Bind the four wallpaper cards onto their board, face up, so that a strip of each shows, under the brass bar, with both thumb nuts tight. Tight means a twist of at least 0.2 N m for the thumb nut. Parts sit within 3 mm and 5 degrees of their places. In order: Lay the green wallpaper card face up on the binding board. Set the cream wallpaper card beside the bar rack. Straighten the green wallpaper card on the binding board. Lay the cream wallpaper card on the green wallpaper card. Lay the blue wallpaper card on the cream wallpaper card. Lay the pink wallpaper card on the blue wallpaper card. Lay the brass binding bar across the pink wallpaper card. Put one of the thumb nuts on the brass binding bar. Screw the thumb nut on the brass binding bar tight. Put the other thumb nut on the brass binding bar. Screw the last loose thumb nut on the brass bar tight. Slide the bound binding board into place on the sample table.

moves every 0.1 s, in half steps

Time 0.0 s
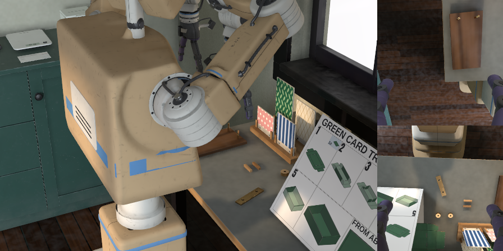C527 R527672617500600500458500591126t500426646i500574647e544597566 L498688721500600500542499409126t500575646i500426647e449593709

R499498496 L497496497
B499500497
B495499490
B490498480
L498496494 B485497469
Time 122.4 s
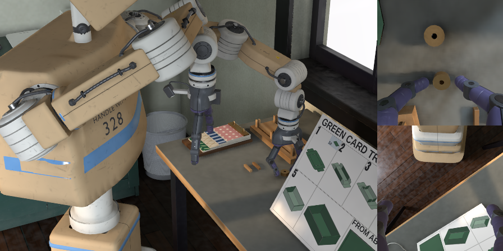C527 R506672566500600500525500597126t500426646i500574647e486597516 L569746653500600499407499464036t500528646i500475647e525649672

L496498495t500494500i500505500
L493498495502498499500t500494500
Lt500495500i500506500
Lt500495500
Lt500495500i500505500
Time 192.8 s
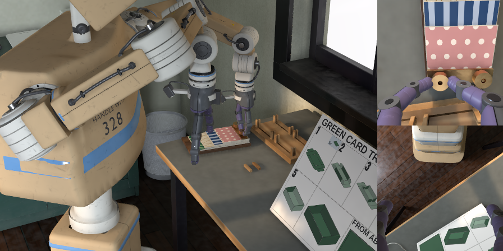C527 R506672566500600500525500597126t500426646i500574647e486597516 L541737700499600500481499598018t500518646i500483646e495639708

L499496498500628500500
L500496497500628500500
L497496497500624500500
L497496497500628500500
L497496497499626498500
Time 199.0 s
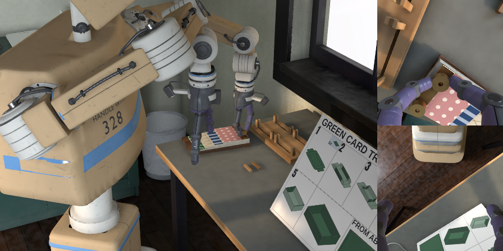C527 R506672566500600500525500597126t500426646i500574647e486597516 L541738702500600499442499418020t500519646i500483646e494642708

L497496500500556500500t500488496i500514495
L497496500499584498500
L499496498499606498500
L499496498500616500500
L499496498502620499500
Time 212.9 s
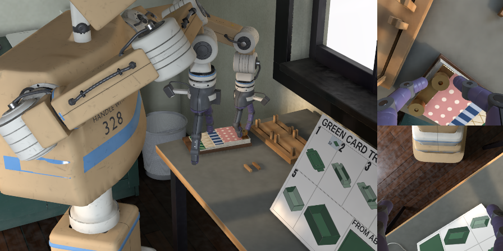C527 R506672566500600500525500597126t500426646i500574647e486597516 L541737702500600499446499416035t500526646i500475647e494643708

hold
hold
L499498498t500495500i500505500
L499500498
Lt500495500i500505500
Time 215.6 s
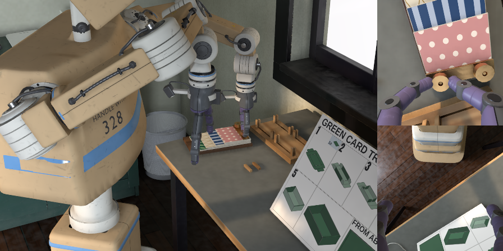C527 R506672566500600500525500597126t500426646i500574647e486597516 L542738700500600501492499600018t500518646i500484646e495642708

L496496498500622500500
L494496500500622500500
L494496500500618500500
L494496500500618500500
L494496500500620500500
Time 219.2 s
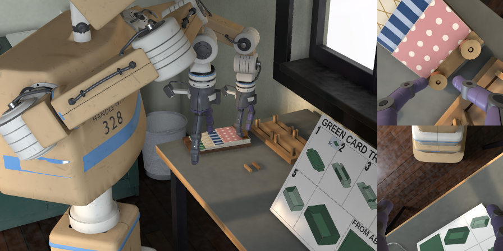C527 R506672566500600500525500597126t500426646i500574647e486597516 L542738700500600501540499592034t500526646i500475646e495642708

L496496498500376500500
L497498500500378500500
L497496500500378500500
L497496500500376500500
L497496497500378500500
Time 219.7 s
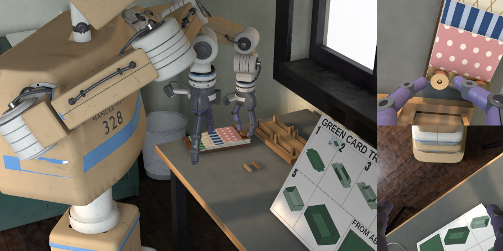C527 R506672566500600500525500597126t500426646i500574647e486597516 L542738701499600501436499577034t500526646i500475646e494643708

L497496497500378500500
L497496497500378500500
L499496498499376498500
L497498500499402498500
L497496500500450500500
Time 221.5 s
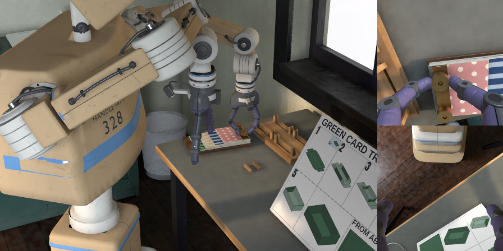C527 R506672566500600500525500597126t500426646i500574647e486597516 L542738701500600500402500481020t500519646i500482646e494644708

L497496497500556500500i500513495
L497496497500588500500
L497496497500608500500e506494498
L497496497500618500500
L497496497500620500500
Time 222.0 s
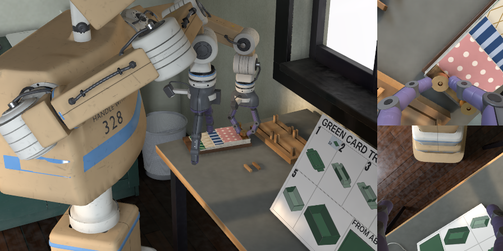C527 R506672566500600500525500597126t500426646i500574647e486597516 L542738701499600500411499546020t500518646i500482646e494642708

L497496497500622500500
L499496496500624500500
L499496496500622500500
L499496496500622500500
L497496497500622500500
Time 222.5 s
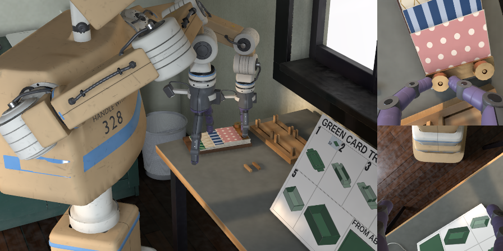C527 R506672566500600500525500597126t500426646i500574647e486597516 L541738700500600500510500600019t500518646i500483646e495642708

L497496497500620500500
L496496498502622499500
L496496498502624499500
L496496498500622500500
L496496498500612500500
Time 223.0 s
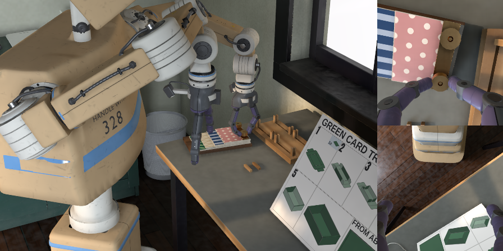C527 R506672566500600500525500597126t500426646i500574647e486597516 L541738700500600501592499539019t500518646i500483646e495642708

L496496498500574500500
L494496500500530500500
hold
hold
hold
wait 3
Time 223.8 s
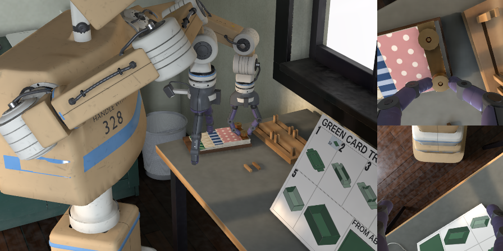C527 R506672566500600500525500597126t500426646i500574647e486597516 L540738700501600500600499507019t500518646i500483646e494642708

hold
L497498500502528499500t500488495i500516494
L497500500502554499500t500480491i500527487
L497498500500564500500t500475487i500534481e507496496
L496498498500556500500t500475487i500534481
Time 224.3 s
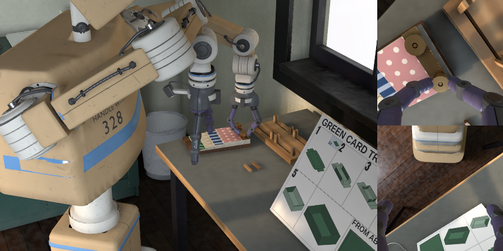C527 R506672566500600500525500597126t500426646i500574647e486597516 L540739700501600500596499472017t500517645i500484645e495641708

L497498497500536500500t500474487
Lt500475488
hold
hold
L496496498500524500500
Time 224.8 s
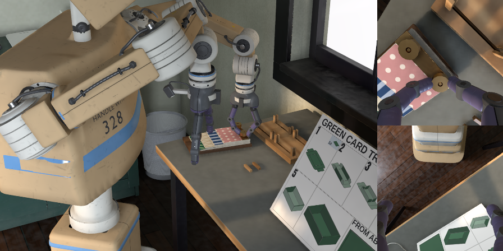C527 R506672566500600500525500597126t500426646i500574647e486597516 L540739700501600500592499461017t500517645i500484645e495641708

L496496498500546500500
L497498500500554500500
L497498500500548500500
L497498500500530500500
hold
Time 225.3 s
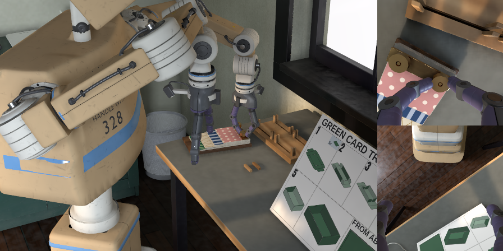C527 R506672566500600500525500597126t500426646i500574647e486597516 L540739700500600500573500431017t500517645i500484645e495641708

hold
hold
L496498498502524499500
L496498498502546499500
L497498500500554500500
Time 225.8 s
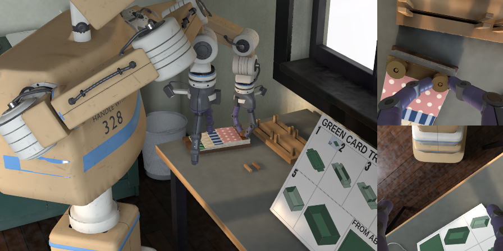C527 R506672566500600500525500597126t500426646i500574647e486597516 L540739701501600500556500417017t500517645i500484645e495641708

L497498500500548500500
L497498500500530500500
hold
hold
hold
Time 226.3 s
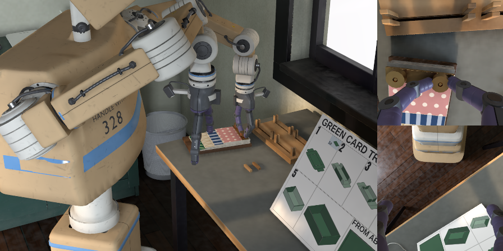C527 R506672566500600500525500597126t500426646i500574647e486597516 L540739701501600500541499409017t500517645i500484645e495641708

L497496500500522500500
L497496500500542500500
L497498500500548500500
L497498500500542500500
L497496500500528500500
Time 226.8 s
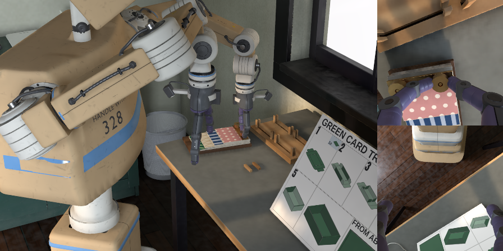C527 R506672566500600500525500597126t500426646i500574647e486597516 L540739701500600499510499401017t500517645i500484645e495641708

hold
hold
hold
L497496500502512499500
L497496500502524499500
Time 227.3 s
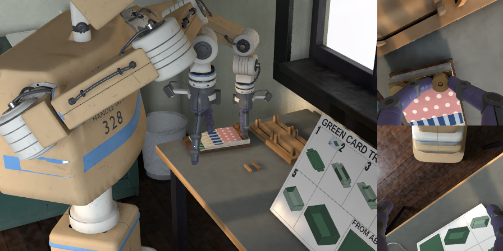C527 R506672566500600500525500597126t500426646i500574647e486597516 L540739701500600500503500400017t500517645i500484645e495641708

L497498500500528500500
L497498500500524500500
L497498500500516500500
hold
hold
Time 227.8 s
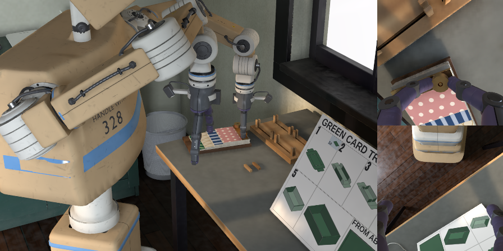C527 R506672566500600500525500597126t500426646i500574647e486597516 L540739701500600499489499401017t500517645i500484645e495641708

Lt500481492i500526488
L499496498500496500500t500493498i500510497
L499494498500476500500t500501500i500499500
L497494497500452497500t500503500i500497500
L497494497500426497500t500504500i500495500
L499492498500406500500t500506500i500493500
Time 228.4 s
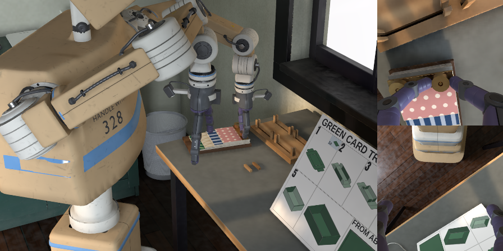C527 R506672566500600500525500597126t500426646i500574647e486597516 L540738701501600500520499402024t500521645i500481646e495641708

L497494500500396500500
L497494497500394500500i500496501
L497496497500394500500
L497496497500400500500
L497496497500436500500
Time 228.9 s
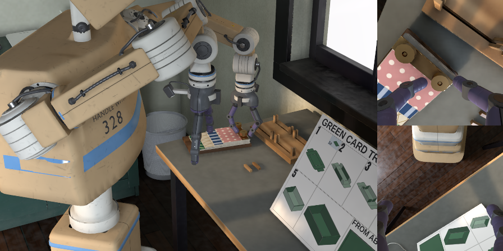C527 R506672566500600500525500597126t500426646i500574647e486597516 L540738700501600500587499450035t500526646i500475646e495641708

L497496500500474500500
L497496500
hold
Lt500496500i500505500
hold
L496498498t500496500i500505500
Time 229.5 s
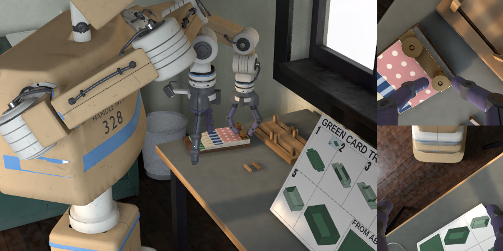C527 R506672566500600500525500597126t500426646i500574647e486597516 L540738700501600500595499468029t500523646i500478647e494641708

Lt500496500i500505500
Lt500496500i500505500
Lt500499500i500505500
Li500502499
Lt500495498i500507497
Lt500491497i500512495
L499498498500504500500t500487496i500518493
L499498498500526500500t500480492i500528486
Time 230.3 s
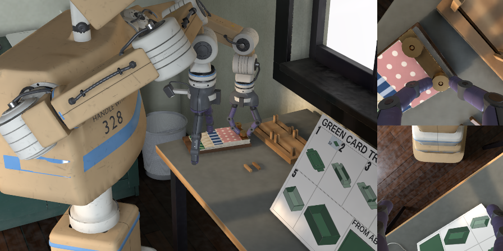C527 R506672566500600500525500597126t500426646i500574647e486597516 L540738700500600500595500467020t500519645i500483646e494641708

L497500500500552500500t500475488i500535480e507496496
L497500500502562499500i500536480
L496500498502558499500t500475488i500536480
L496498498500534500500
L497498500500514500500
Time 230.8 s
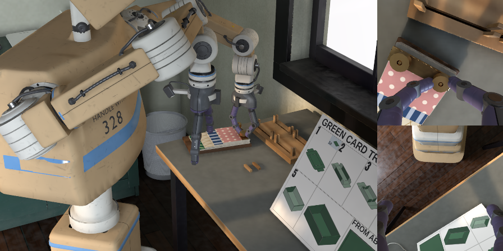C527 R506672566500600500525500597126t500426646i500574647e486597516 L540739701501600500573499431017t500518645i500485645e495641708

hold
hold
L496498498500512500500
L497498500500526500500
L497496500500530500500
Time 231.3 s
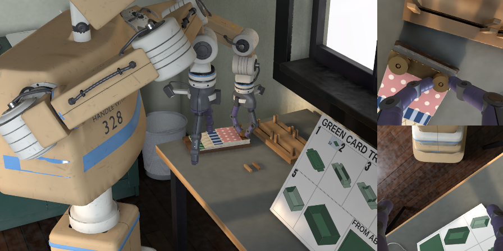C527 R506672566500600500525500597126t500426646i500574647e486597516 L540739701501600500568500427017t500518645i500485645e495641708

L497496500500526500500
L496498498500516500500
hold
hold
L499496498500514500500
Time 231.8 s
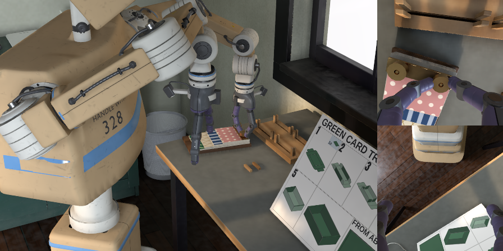C527 R506672566500600500525500597126t500426646i500574647e486597516 L540739701501600500556499417017t500518645i500485645e495641708

L499496498500528500500
L499498498500532500500
L499498498500528500500
L499496498500518500500
hold
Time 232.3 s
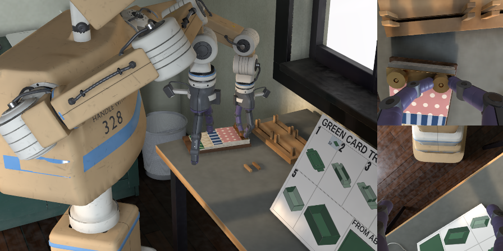C527 R506672566500600500525500597126t500426646i500574647e486597516 L540739701500600500538500408017t500518645i500485645e495641708

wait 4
L499498498
hold
hold
L499498498500514497500
L499498498502526499500t500475488i500534482
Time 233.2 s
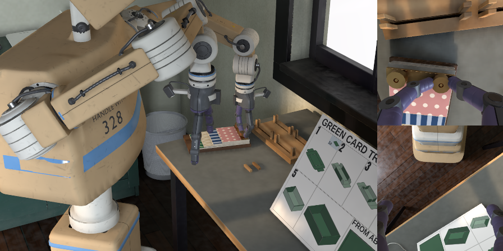C527 R506672566500600500525500597126t500426646i500574647e486597516 L540739701501600500533499405017t500518645i500485645e495641708

L499498498500532500500
L497498497500528500500
L496498498500518500500
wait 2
Lt500481492i500527487
Lt500493498i500510497
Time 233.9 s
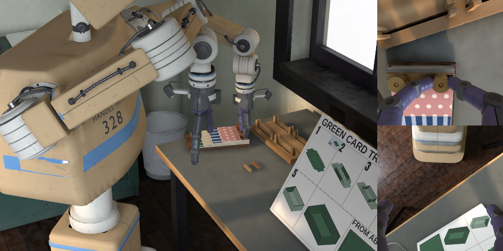C527 R506672566500600500525500597126t500426646i500574647e486597516 L541739701500600500518500402017t500518645i500484646e495641708

Lt500501500i500499500
Lt500503500i500497500
Lt500505500i500496500
Lt500506500i500492500
hold
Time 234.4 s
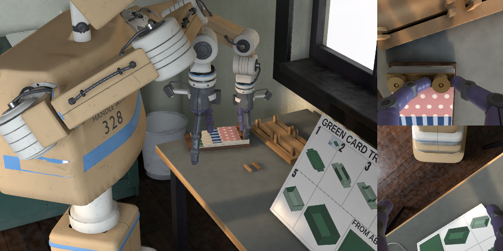C527 R506672566500600500525500597126t500426646i500574647e486597516 L540739701500600500517500401030t500525645i500478646e495641708

Li500493501
Lt500502501
L497496497
L497492497
L499486498
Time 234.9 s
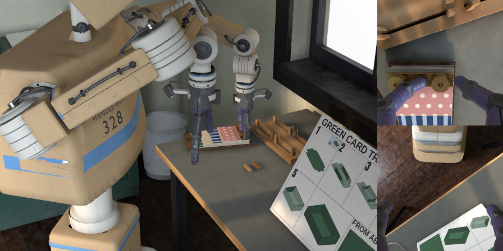C527 R506672566500600500525500597126t500426646i500574647e486597516 L541738701500600500517500401038t500527646i500473647e495640708

L500478500i500501500
L498474501500498500500
L496472508500492500500
L493476529500472500500
L489482552500450500500
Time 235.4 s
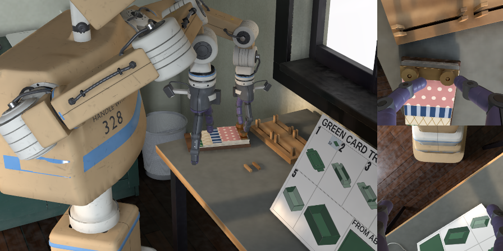C527 R506672566500600500525500597126t500426646i500574647e486597516 L540733705500600500530500405037t500527646i500474647e493639709

L488494563500440500500
L488504560500442500500
L491512539500460500500
L494518515502482499500
L498518501
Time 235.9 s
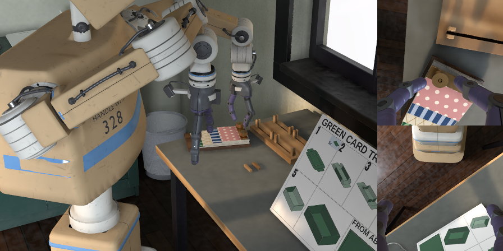C527 R506672566500600500525500597126t500426646i500574647e486597516 L538736716501600500561499421037t500527646i500474647e492639710

L497514497
L497508497
hold
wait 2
L494498500t500494500i500505500
L493498498
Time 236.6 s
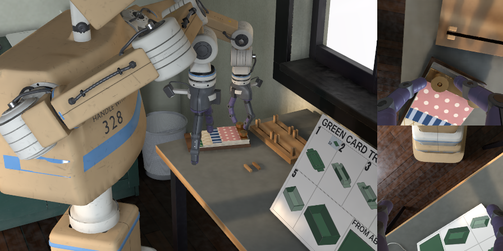C527 R506672566500600500525500597126t500426646i500574647e486597516 L538738716501600500561499421035t500526646i500474647e493640709

L493498498t500494500i500505500
Lt500494500i500505500
Lt500494500i500505500
Lt500500499i500505500
Li500502500
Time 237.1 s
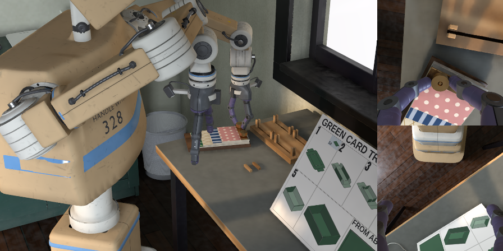C527 R506672566500600500525500597126t500426646i500574647e486597516 L538738715501600500561499421022t500520647i500481647e492640710

Lt500494498i500505498
Lt500488497i500510496
Lt500487497i500511496
L496498498500508500500t500483494i500519492
L497500500500524500500t500476489i500531484
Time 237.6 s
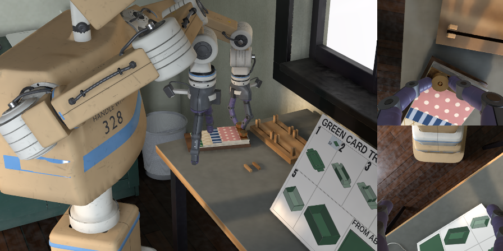C527 R506672566500600500525500597126t500426646i500574647e486597516 L538738715501600500560499420019t500518646i500482646e492640709

L496500501500534500500t500472486i500536479
L497498500500534500500i500534481
L499498498500526500500t500477488
L500496497502514499500t500481490i500526486
Lt500491497i500512495
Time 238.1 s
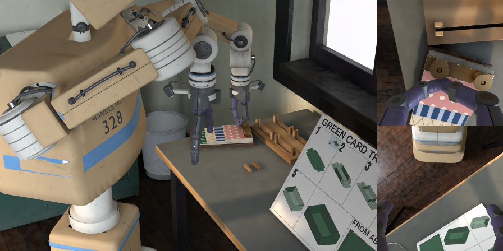C527 R506672566500600500525500597126t500426646i500574647e486597516 L538739716500600500539499408000t500505642i500498640e493640709

L496496498t500490496i500513494
Lt500503504i500494506
Lt500502503i500495505
Lt500500502i500497504
Lt500516500i500484501
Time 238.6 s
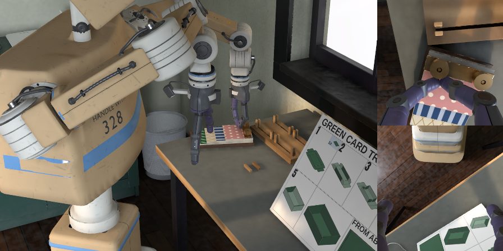C527 R506672566500600500525500597126t500426646i500574647e486597516 L538739716501600500539500408000t500507646i500492646e492640709

Lt500525500i500473500
L500494497t500533501i500464500
Lt500539501i500461500
Lt500547498i500460500
Lt500538498i500472500
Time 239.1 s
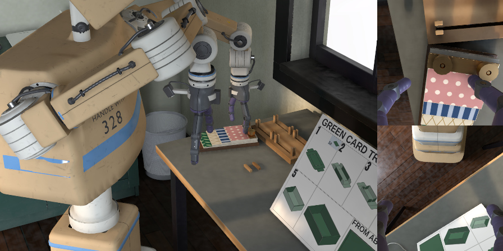C527 R506672566500600500525500597126t500426646i500574647e486597516 L538739716500600500539500408093t500554648i500444648e492640709

Lt500522498i500482499
Lt500512497
Lt500509496
Lt500508496
hold
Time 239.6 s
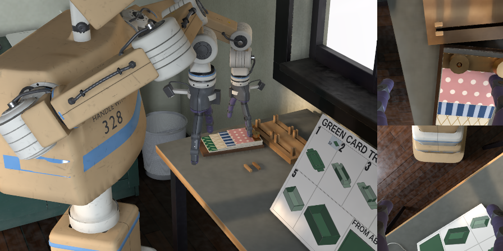C527 R506672566500600500525500597126t500426646i500574647e486597516 L538739716500600500539500408126t500577645i500426647e492640709

L499492496
L499488496t500503498
L499484498
L499478498t500500499
L497470500t500499501
